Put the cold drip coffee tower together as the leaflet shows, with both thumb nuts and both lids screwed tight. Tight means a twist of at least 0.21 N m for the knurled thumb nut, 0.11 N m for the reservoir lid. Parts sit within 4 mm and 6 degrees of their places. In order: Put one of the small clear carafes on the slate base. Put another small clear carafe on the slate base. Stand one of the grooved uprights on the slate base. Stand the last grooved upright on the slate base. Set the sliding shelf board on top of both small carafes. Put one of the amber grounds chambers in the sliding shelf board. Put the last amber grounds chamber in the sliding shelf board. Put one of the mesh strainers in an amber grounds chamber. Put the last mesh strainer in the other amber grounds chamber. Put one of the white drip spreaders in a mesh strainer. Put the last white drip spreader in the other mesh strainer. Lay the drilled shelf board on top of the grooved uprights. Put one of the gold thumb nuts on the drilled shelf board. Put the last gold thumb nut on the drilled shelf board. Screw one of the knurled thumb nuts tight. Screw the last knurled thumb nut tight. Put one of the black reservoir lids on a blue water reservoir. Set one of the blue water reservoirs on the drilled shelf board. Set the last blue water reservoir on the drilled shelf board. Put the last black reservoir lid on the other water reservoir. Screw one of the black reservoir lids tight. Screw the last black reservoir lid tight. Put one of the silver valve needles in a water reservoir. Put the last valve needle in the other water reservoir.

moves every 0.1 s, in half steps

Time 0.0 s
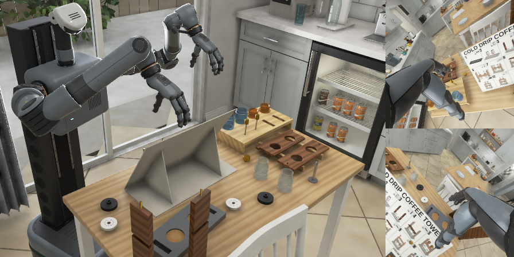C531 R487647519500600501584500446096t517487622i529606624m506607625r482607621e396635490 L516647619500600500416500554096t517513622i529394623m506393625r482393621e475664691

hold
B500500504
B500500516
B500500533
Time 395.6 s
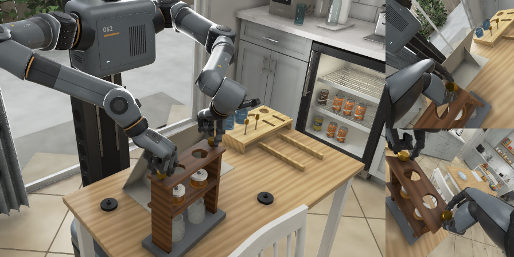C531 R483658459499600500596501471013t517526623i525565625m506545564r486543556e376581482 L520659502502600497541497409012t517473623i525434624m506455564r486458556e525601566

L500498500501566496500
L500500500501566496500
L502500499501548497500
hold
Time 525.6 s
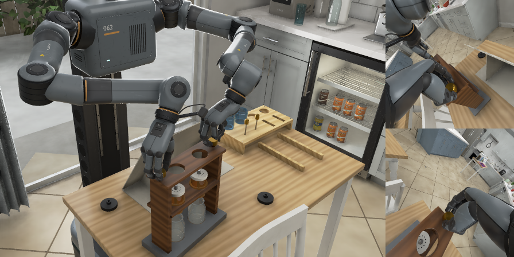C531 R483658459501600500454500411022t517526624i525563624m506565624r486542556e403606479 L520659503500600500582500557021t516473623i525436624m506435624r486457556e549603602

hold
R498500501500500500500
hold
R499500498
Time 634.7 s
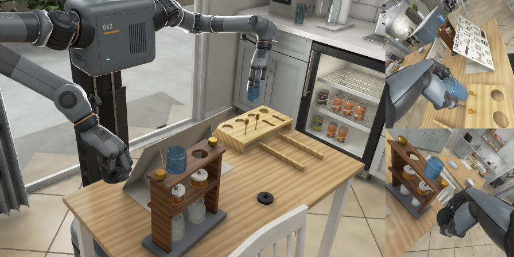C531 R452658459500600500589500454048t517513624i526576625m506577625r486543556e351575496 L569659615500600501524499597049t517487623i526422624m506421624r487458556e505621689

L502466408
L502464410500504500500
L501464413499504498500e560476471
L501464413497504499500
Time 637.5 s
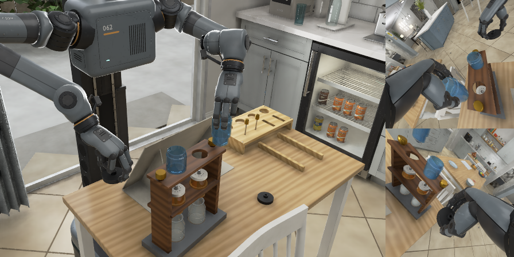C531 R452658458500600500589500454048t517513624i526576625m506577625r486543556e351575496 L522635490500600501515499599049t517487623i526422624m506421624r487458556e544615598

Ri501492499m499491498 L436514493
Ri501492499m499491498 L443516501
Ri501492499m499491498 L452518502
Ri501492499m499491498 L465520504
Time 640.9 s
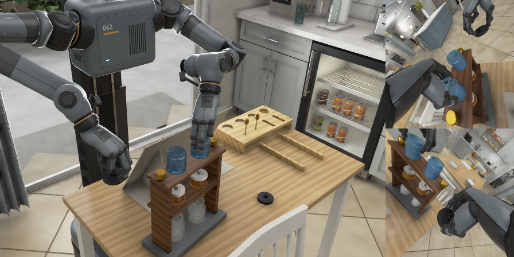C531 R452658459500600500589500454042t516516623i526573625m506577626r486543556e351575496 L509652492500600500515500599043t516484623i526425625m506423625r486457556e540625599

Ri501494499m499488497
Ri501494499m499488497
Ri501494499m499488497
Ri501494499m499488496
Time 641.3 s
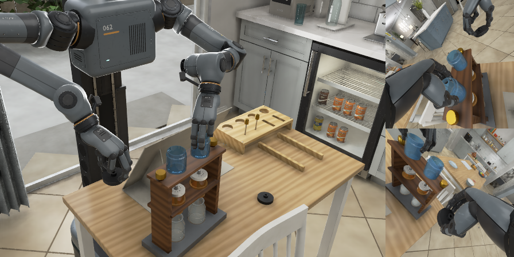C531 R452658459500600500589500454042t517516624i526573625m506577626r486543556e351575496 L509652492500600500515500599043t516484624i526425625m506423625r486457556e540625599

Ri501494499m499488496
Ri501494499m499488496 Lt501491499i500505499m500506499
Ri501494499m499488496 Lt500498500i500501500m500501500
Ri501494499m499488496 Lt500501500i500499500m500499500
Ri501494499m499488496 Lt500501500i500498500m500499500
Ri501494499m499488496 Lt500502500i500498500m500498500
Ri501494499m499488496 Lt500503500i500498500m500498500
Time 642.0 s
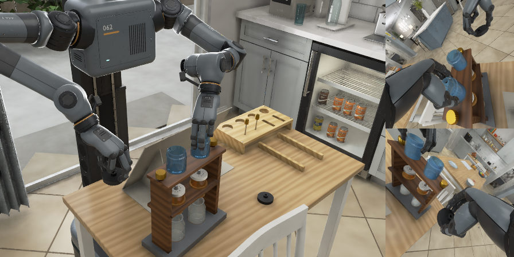C531 R452658459500600500589500454042t517516624i526573625m506576626r486543556e351575496 L509652492500600500515500599048t516486624i526422625m506420625r486457556e540625599

Ri501494499m499488496 Lt500507500i501492500m500493500r500501503
Ri501494499m499488496 Lt500511500i501488500m500489500r500502506
Ri501494499m499488496 Lt501513500i501486500m500487500r500503507
Ri501494499m499488496 Lt501509500r500501506
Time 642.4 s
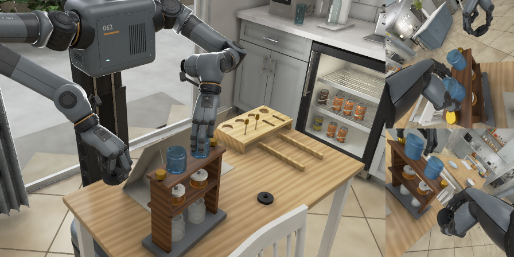C531 R452658459500600500589500454042t517516624i526573625m506576626r486543556e351575496 L509652492500600500515500599074t517498624i528408625m506408625r487460563e540625599

Rt501515498i501494499m499488496 Lm500496499r500500504
Ri501494499m499488496 Lr500500503
Ri501494499m499488496 L500496500
Ri501494499m499488496 L500488500
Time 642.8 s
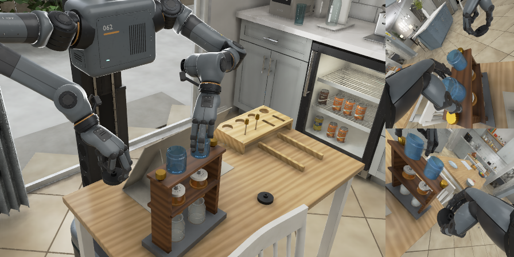C531 R452658459500600500589500454042t517516624i526573625m506576626r486543556e351575496 L509652492500600500515500599079t517501624i528406625m506406624r487460566e540625599

Ri501494499m499488496 L500476500
Ri501494499m499488496 L500462500
Ri501494499m499488496 L507454502
Ri501494499m499488496 L525454510
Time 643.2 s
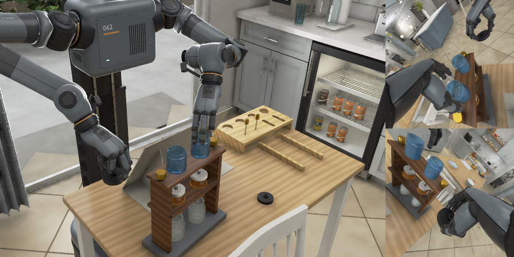C531 R452658458500600500589500454042t517516624i526573625m506576626r486543556e351575496 L510644492500600500515500599079t517501624i528406625m506406624r487460566e541622598

Ri501494499m499488496 L547464519500502500500
Ri501494499m499488496 L570488530502504499500
Ri501494499m499488496 L582506535502506499500
Ri501494499m499488496 L587510535500506500500
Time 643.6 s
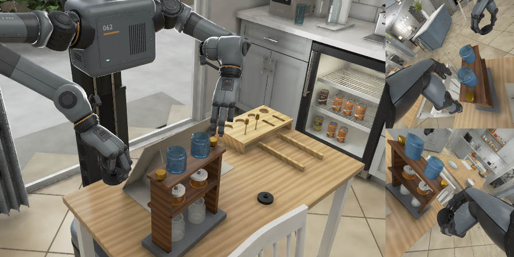C531 R452658459500600500589500454042t517516624i526573625m506576626r486543556e351575496 L526641499500600501518499598079t517501624i528406625m506406624r487460566e545619605

Ri501494499m499488496 L587510535500504500500
Ri501494499m499488496 L585522538500504500500
Ri501494499m499488496 L579536538
Ri501495499m499488496 L575550537500502500500
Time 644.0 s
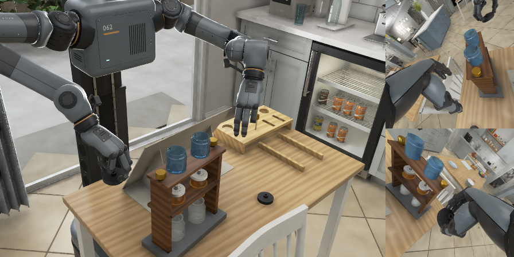C531 R452658459500600500589500454042t517516624i526573625m506576626r486543556e351575496 L544647507500600500520500598079t517501624i528406625m506406624r487460566e547619615

Ri501495499m499488496 L567558534
Ri501494499m499488496 L559566530
Ri501494499m499488496 L552570528
Ri501495499m499488496 L550572529
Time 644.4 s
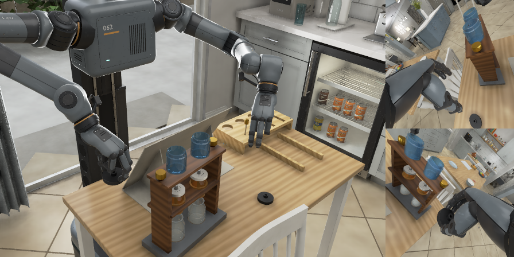C531 R452658459500600500589500454042t517516624i526573625m506576626r486543556e351575496 L556662513500600500521500598079t517501624i528406625m506406624r487460566e546622622

Ri501495499m499488496 L551574531
Ri501495499m499488496 L550576529
Ri501495499m499488496 L549576525
Ri501495499m499488496 L545582525
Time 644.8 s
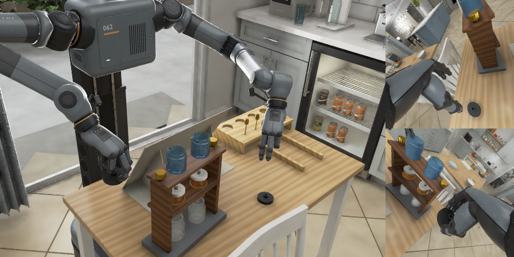C531 R452658459500600500589500454042t517516624i526573624m506576626r486543556e351575496 L567678519500600500521500598079t517501624i528406625m506406624r487460566e544626625

Ri501495499m499488496 L537584521
Ri501495499m499488496 L527590516
Rt500515498i501495499m499488496 L519588512
Ri501495499m499488496 L512584509
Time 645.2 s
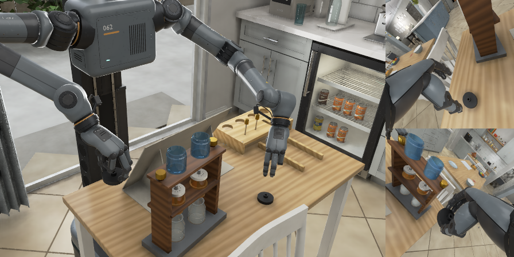C531 R452658459500600500589500454042t516516624i526573624m506576626r486543556e351575496 L572698523500600501521499598079t517501624i528406625m506406624r487460566e541632623

Ri501495499m499488496 L506574506e489516481
Rt501515498i501495499m499488496 L503562503
Ri501495499m499488496 L505552502
Ri501495499m499488496 L501544504
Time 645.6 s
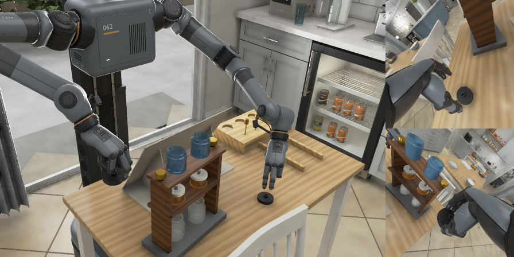C531 R452658459500600500589500454042t516516624i526572624m506576626r486543556e351575496 L574711523500600501521499598079t517501624i528406625m506406624r487460566e538635619

Ri501495499m499488496 L501534504
Rt502515498i501495499m499488496 L501524504
Ri501495499m499488496 L501514502
Ri501495499m499488496 L503506501
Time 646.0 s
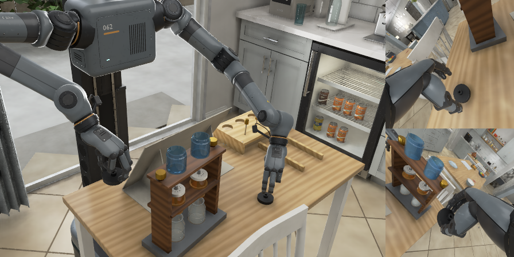C531 R452658459500600500589500454042t516516624i526572624m506576626r486543556e351575496 L574715524500600500521499598079t517501624i528406625m506406624r487460566e537637617

Ri501495499m499488496
Ri501495499m499488496
Ri501495499m499488496
Ri501495499m499488496 L500500500e506494500
Ri501495499m499488496 Le516480498
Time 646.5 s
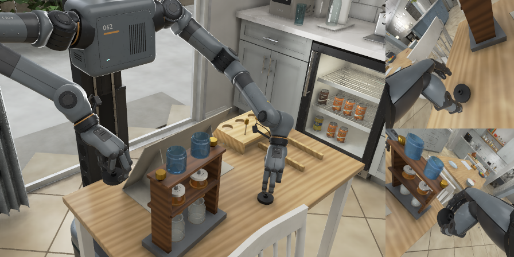C531 R452658459500600500589500454042t516516624i526573624m506576626r486543556e351575496 L574715524500600501521499598079t517501624i528406625m506406624r487460566e537636617

Ri501495499m499488496 Le523468498
Ri501495499m499488496 Le524464496
Ri501495499m499488496 Le523464494
Ri501495499m499488496 Le520464491
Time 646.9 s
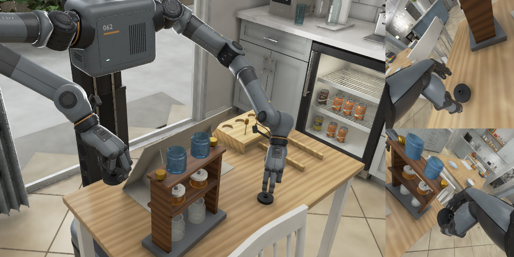C531 R452658459500600500589500454042t516516624i526573624m506576626r486543556e351575496 L574715524500600501521499598079t517501624i528406625m506406624r487460566e542629616

Ri501495499m499488496 Le518466490
Ri501495499m499488496
Ri501495499m499488496
Ri501495500m499488496 L498500501
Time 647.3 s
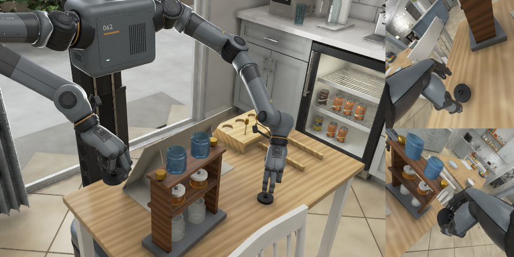C531 R452658459500600500589500454042t516516624i526573624m506576626r486543556e351575496 L574715524500600501521499598079t517501624i528406625m506406624r487460566e544625615

Ri501495500m499488496
Ri501495499m499488496
Ri501495499m499488496
Ri501495499m499488496 L500504500
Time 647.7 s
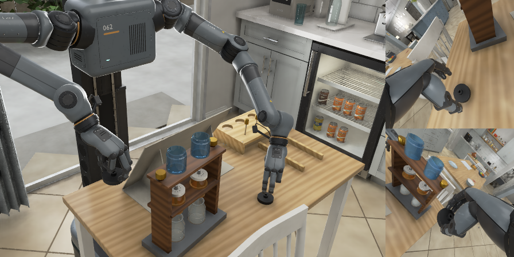C531 R452658459500600500589500454042t516516624i526572625m506576626r486543556e351575496 L574715524500600500521499598079t517501624i528406625m506406624r487460566e544625615

Ri501495499m499488496 L497510499
Ri501495499m499488496 L497518499
Ri501495499m499488496 L497524499
Ri501495499m499488496 L498532501
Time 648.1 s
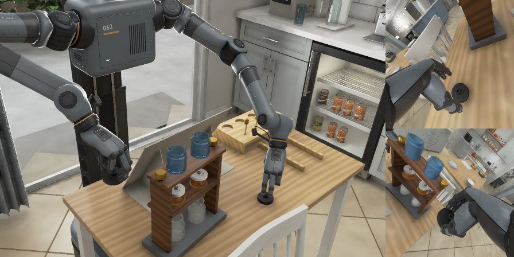C531 R452658459500600500589500454042t516516624i526572625m506576626r486543556e351575496 L573719524500600501521499598079t517501624i528406625m506406624r487460566e543627613

Ri501495499m499488496 L499536498
Ri501495499m499488496 L501534497
Ri501495499m499488496 L499532498
Ri501495499m499488496 L499528498
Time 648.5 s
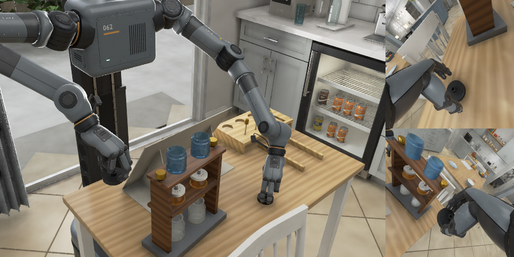C531 R452658459500600500589500454042t516516624i526572625m506576626r486543556e351575496 L573726523500600501521499598079t517501624i528406625m506406624r487460566e539631609

Ri501495499m499488496 L499522498
Ri501495499m499488496 L500516500
Ri501495499m499488496 L501510502
Ri501495499m499488496 L501504502
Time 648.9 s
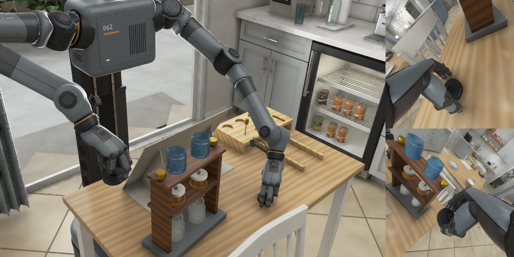C531 R452658459500600500589500454042t516516624i526572625m506576626r486543556e351575496 L573730523500600500521500598079t517501624i528406625m506406624r487460566e537633606

Ri501495499m499488496
Ri501495499m499488496
Ri501495499m499488496 L500500500
Ri501495499m499488496 Lt500498500m500502500
Ri501495499m499488496 L500502500t500496500i500503499m500505500
Ri501495499m499488496 L500504500t500496500m500505500
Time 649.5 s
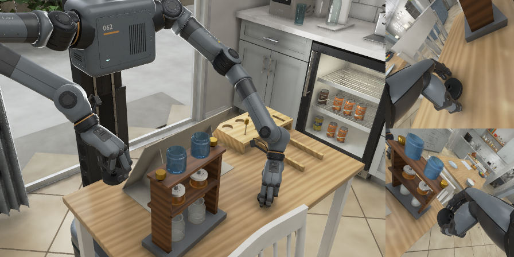C531 R452658459500600500589500454042t516516624i526572624m506576626r486543556e351575496 L573731523500600500521499598073t517498624i528408625m506409624r487460566e537634605

Ri501495499m499488496 Lt500496500i500503500m500505500
Ri501495499m499488496 Lt500496500i499506500m500505500
Ri501495499m499488496 Lt500496500m500505500
Ri501495499m499488496 Lt500496500m500505500
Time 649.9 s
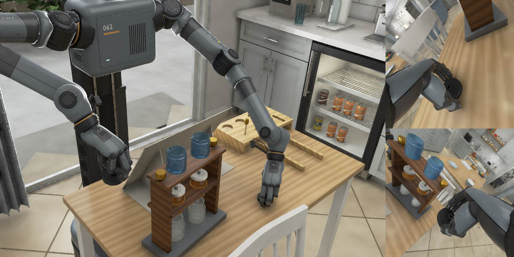C531 R452658459500600500589500454042t516516624i526572624m506576626r486543556e351575496 L573731523500600500521499598063t517494624i527414625m506415624r487460566e536634605

Ri501495500m499488496 Lt500496500i500505500m500505500
Ri501495500m499488496 Lt500496500i499505500m500505500
Ri501495499m499487496 Lt499496500i499505500m500505500
Ri501495499m499487496 Lt499496500i500505500m500505500
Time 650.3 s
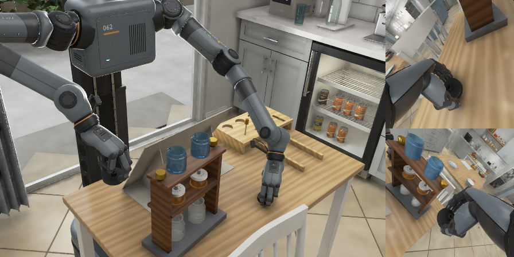C531 R452658459500600500589500454042t516516624i526572625m506576626r486543556e351575496 L573731523500600500521499598055t517491624i527419625m506420625r487460566e536634605

Ri501496499m499488496 Lt500501500i500505500m500499500
Ri501495499m499488496 Lt500497500i500501500m500501500
Ri501495499m499488496 Lt501490500i500502500m500504499r500500498
Ri501495499m499487496 Lt501483499i500505500m500507499r500500497
Ri501495499m499487496 Lt501483498i499507499m500508498
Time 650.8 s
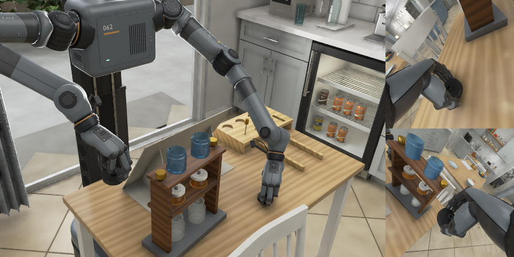C531 R452658459500600500589500454042t516516624i526572625m506576626r486543556e351575496 L573731523500600500521499598053t517489624i527420625m506420625r487460565e536634605

Ri501495499m499488496 Lt501484498i499509499m500509498r500500497
Ri501495499m499488496 Lt501484498m500510498r500500497
Ri501495499m499488496
Ri501495499m499487496 Lr500500497
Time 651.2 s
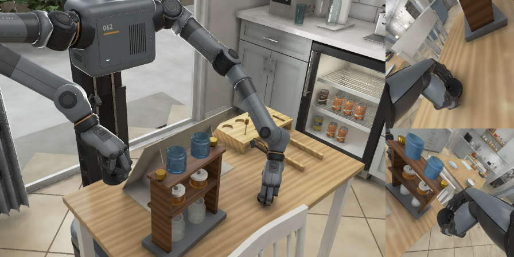C531 R452658459500600500589500454042t516516624i526572625m506576626r486543556e351575496 L573731523500600500521499598052t517489624i527421625m506421624r487460561e536634605

R503492501500496500500i501495499m499487496 L500494500
R507484502500492500500i501495499m499488495 L500486500e513486508
R511472502500486500500i501495499m499488495 L501474502m500509498r500499498
R516462503500480500500i501495499m499488496 L501464502
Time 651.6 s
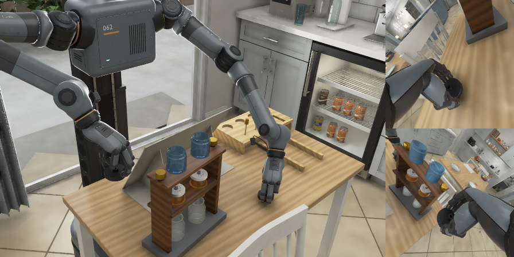C531 R453654459500600500592500461042t516516624i526572625m506576625r486543556e351575496 L573727523500600501521499598052t517489624i527421625m506421624r487459558e539631607

R520452503500476500500i501495499m499487496 L501456502
R525448504500472500500i501495499m499487496 L500446500r500499499
R528452507500470500500i501495499m499487496 L496436499
R531458510500468500500i501495499m499487496 L489426500
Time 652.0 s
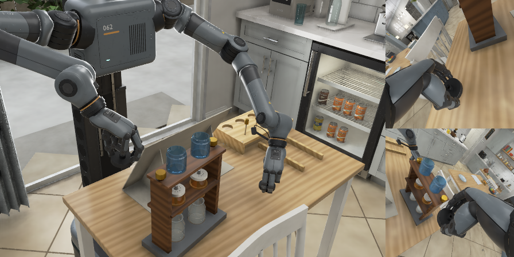C531 R459644460500600500598500481042t516516624i526572625m506576625r486543556e353573495 L573715523501600501521499598052t517489624i527421625m506421624r487458557e544625614

R532468514501468502500i501495499m499487496 L485418499
R533478516501468502500i501495499m499487496 L482414498e524448532
R535486515500468500500i501495499m499487496 L478416497
R536494513500470500500i501495499m499487496 L475412496
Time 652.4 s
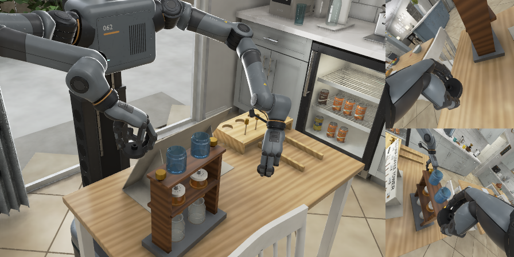C531 R466639463500600500600500505042t516516624i526572624m506576625r486543556e359574491 L569696523501600500521499598052t517489624i527421625m506421624r487458557e549614622

R536498513500470500500i501495499m499487496 L473414495501498502500
R534500513500470500500i501495499m499487496 L470414494501496502500
R536500513500470500500i501495499m499487496 L468416494501494502500e509454518
R536500513500470500500i501495499m499487496 L468414494500494500500
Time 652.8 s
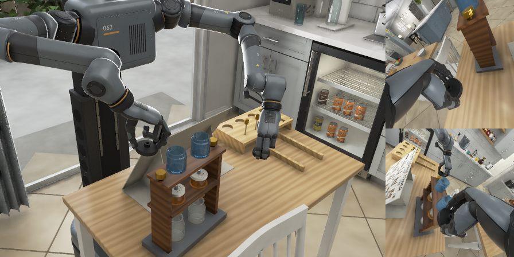C531 R474639466499600500596500528042t516516624i526572624m506576625r486543556e367577485 L562678522500600501517499599052t517489624i527421625m506421624r487458557e551605628

R536500513500468500500i501495499m499487496e544510480 L464416494500492500500
R536500513500468500500i501495499m499487496 L460416495501492502500
R534498513500470500500i501495499m499487496 L459418498501492502500
R535498515500470500500i501495499m499487496 L457418498500492500500
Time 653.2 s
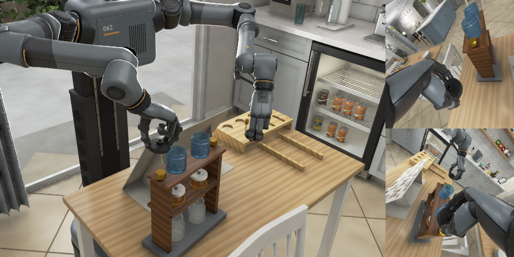C531 R482639469499600500587500549042t516516624i526572624m506576625r486543556e377580481 L554660521500600501511499599052t517489624i527421625m506421624r487458557e551597632

R534498513500470500500i501495499m499487496 L449426501500492500500
R534500513500470500500i501495499m499487496 L445432500500492500500
R534500511500472500500i501495499m499487496 L441444502501490502500
R531502510500474500500i501496499m499487496 L440456504501490502500
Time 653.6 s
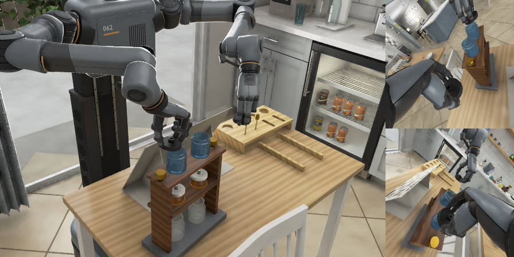C531 R489639472499600500574500567042t516516624i526572624m506576625r486543556e388584479 L542646521500600500504500600052t517489624i527421625m506421624r487458557e551592634

R525506510500480500500i501496499m499487496 L444468503500492500500e500484500
R516512509499486498500i501495499m499487496 L446476502500492500500
R508516504i501495499m499487496 L452482502500494500500
R503516501500498500500i501495500m499487496 L460484501501494502500
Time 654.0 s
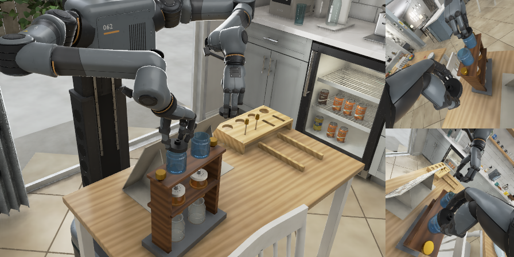C531 R492642473500600500568500573042t516516624i526572624m506576625r486543556e394586478 L531641522500600500498500600052t517489624i527421625m506421624r487458557e551589634

R500508500i501495500m499487496 L468488501
Ri501495499m499487496 L473490501500496500500
Ri501496499m499487496 L481492500
Ri501496499m499487496 L487494500
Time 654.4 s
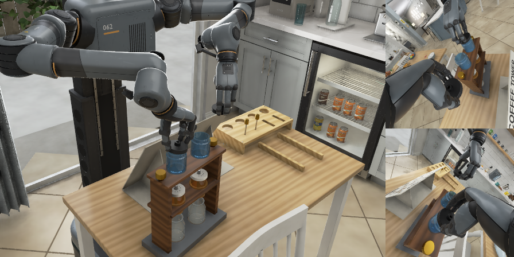C531 R492643473500600500568500574042t516516624i526572625m506576625r486543556e394586478 L526639521500600500496500600052t517489624i527421625m506421624r487458557e551589632

Ri501496499m499487496
Ri501496499m499487496 L498500501
Ri501495499m499487496
Ri501495499m499487496
Ri501495499m499487496
R500500500499500498500i501495499m499487496
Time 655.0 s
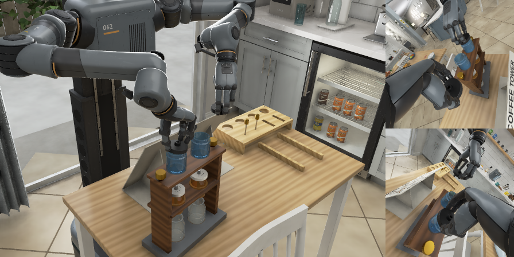C531 R492643473500600500568500573042t516516624i526572624m506576625r486543556e394586478 L525639521500600501496499600052t517489624i527421625m506421624r487458557e551589632

R498500501501500496500i501495499m499487496
R497500499504500494500i501495499m499487496 L500500500500498500500
R497500497506500492500i501495499m499487496
R497500497505500490500i501495499m499487496
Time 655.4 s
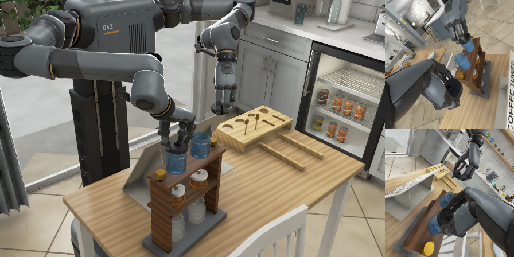C531 R492643473504600502568496573042t516516624i526572624m506576625r486543556e393587478 L525639521500600500495500600052t517489624i527421625m506421624r487458557e551589632

R497502499504500488500i501495499m499487496
R497502499505500490500i501496499m499487496
R497500499506500492500i501496499m499487496
R497500499504500494500i501495499m499487496
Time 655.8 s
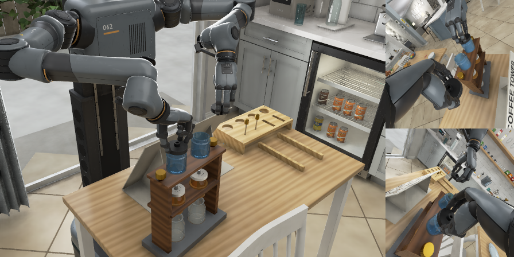C531 R492643473512599506567488573042t516516624i526572624m506576625r486543556e390589478 L525639521500600501495499600052t517489624i527421625m506421624r487458557e551589632

R497500499502500495500i501495500m499487496
R498502501i501495500m499487496
R500504500i501495499m499487496
R500504500i501496499m499487496
